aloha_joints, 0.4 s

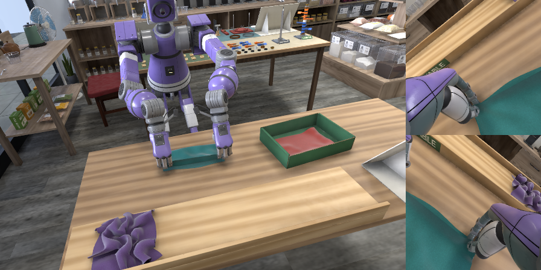R joints 89 6 -33 51 23 -79 21, 689 -102 31, -21 0 -98, 98 0 -21, 0, tips 16 43 123, 21 56 125, 4 55 124, -13 52 122. L joints 109 13 -88 43 69 -61 34, 702 105 32, -21 0 -98, -98 0 21, 0, tips 15 -43 122, 21 -56 125, 4 -55 124, -13 -51 122. Torso joints 384. Base. Camera 1446 -86 658, -81 14 -57, 22 97 -7
[1.900, 0.233, -1.529, 0.748, 1.202, -1.063, 0.594, 0.00, 0.015, -0.043, 0.122, 0.021, -0.056, 0.125, 0.004, -0.055, 0.124, -0.013, -0.051, 0.122, 1.555, 0.099, -0.578, 0.882, 0.394, -1.379, 0.373, 0.00, 0.016, 0.043, 0.123, 0.021, 0.056, 0.125, 0.004, 0.055, 0.124, -0.013, 0.052, 0.122, 0.384, 0.000, 0.000, 0.000]

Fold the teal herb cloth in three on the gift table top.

[1.889, 0.181, -1.509, 0.629, 1.235, -1.058, 0.514, 0.00, 0.016, -0.050, 0.120, 0.020, -0.050, 0.122, 0.004, -0.054, 0.124, -0.013, -0.051, 0.122, 1.594, 0.072, -0.574, 0.769, 0.403, -1.343, 0.341, 0.00, 0.016, 0.049, 0.120, 0.021, 0.050, 0.123, 0.004, 0.054, 0.124, -0.013, 0.052, 0.122, 0.384, 0.000, 0.000, 0.000]
